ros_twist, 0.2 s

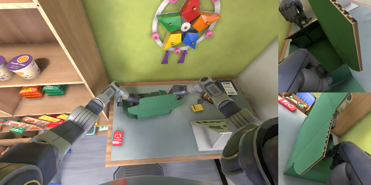R 490 -271 957, 5 21 -98, 20 96 21, 46, tips 15 4 125, 15 87 125, 6 43 74, -10 40 66, -21 39 59. L 472 -29 902, -21 -8 -97, -4 100 -8, 0, tips 19 -40 123, 17 -51 125, 6 -45 63, -10 -43 56, -22 -42 51. Base. Head -6 57. Camera 98 -7 1688, 54 -5 -84, -10 -99 0

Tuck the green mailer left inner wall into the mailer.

right_twist: {linear: {x: 0.002, y: 0.010, z: -0.011}, angular: {x: -0.01, y: 0.02, z: 0.18}}
right_gripper: {position: 0.046}
right_thumb: {thumb_x: 0.000, thumb_y: 0.005, thumb_z: 0.000}
right_index: {index_x: 0.000, index_y: 0.000, index_z: 0.000}
right_middle: {middle_x: 0.000, middle_y: 0.000, middle_z: 0.000}
right_ring: {ring_x: 0.000, ring_y: 0.000, ring_z: 0.000}
right_little: {little_x: 0.000, little_y: 0.000, little_z: 0.000}
left_twist: {linear: {x: 0.000, y: 0.000, z: 0.000}, angular: {x: 0.00, y: 0.00, z: 0.00}}
left_gripper: {position: 0.000}
left_thumb: {thumb_x: 0.000, thumb_y: 0.000, thumb_z: 0.000}
left_index: {index_x: 0.000, index_y: 0.000, index_z: 0.000}
left_middle: {middle_x: 0.000, middle_y: 0.000, middle_z: 0.000}
left_ring: {ring_x: 0.000, ring_y: 0.000, ring_z: 0.000}
left_little: {little_x: 0.000, little_y: 0.000, little_z: 0.000}
cmd_vel: {linear: {x: 0.000, y: 0.000}, angular: {z: 0.00}}
head: {pan: 0.00, tilt: 0.00}
